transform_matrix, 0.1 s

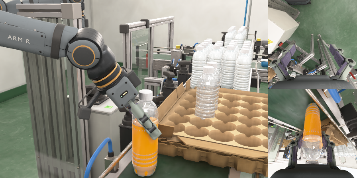R 548 -516 921, 58 0 -82, 0 100 0, 54. L 532 215 983, 0 0 -100, 0 100 0, 106. Camera 310 -1041 1194, 35 89 -30, 93 -37 0
right matrix: -0.818 0.004 0.575 0.548 0.004 1.000 -0.002 -0.516 -0.575 0.001 -0.818 0.921; gripper: 0.054
left matrix: -1.000 0.001 -0.002 0.532 0.001 1.000 0.003 0.215 0.002 0.003 -1.000 0.983; gripper: 0.106

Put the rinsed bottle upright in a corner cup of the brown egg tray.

right matrix: -0.817 0.004 0.577 0.549 0.003 1.000 -0.003 -0.516 -0.577 -0.001 -0.817 0.927; gripper: 0.045
left matrix: -1.000 0.001 -0.001 0.532 0.001 1.000 0.001 0.216 0.001 0.001 -1.000 0.983
